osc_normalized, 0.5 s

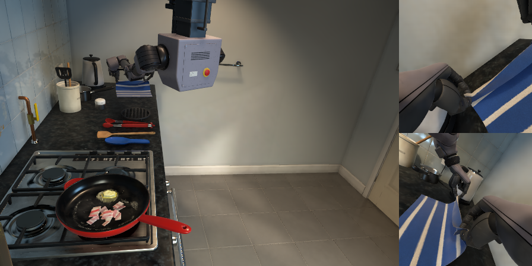R 682 -162 85, 15 30 -94, 65 68 32, 0, tips 14 41 122, 21 53 123, 5 45 63, -12 43 56, -28 40 51. L 774 26 72, 21 -12 -97, -84 49 -24, 0, tips 15 -40 123, 21 -54 124, 5 -45 63, -12 -43 56, -28 -40 51. Base. Camera -1137 962 695, 65 -63 -43, -66 -75 10

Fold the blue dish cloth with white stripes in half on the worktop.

[-0.338, 0.126, -0.175, -0.223, 0.170, 0.079, 1.00, 0.000, 0.000, 0.000, 0.000, 0.000, 0.000, 0.000, 0.000, 0.000, 0.000, 0.000, 0.000, 0.000, 0.000, 0.000, -0.326, 0.135, -0.066, 0.101, 0.180, 0.040, 1.00, 0.000, 0.000, 0.000, 0.000, 0.000, 0.000, 0.000, 0.000, 0.000, 0.000, 0.000, 0.000, 0.000, 0.000, 0.000, 0.000, 0.000, 0.000]
